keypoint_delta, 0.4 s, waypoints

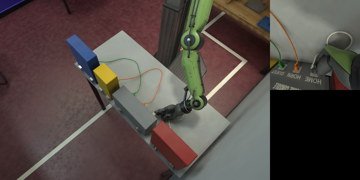R 85 982 342, -99 5 -11, 6 100 -5, 0, tips 15 36 124, 16 59 125, 7 45 63, -10 43 56. Camera 1029, -3 90 44, 100 3 0

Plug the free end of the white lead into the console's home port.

R496499498500506497499497498t504531486i506470485m500500501r500500500
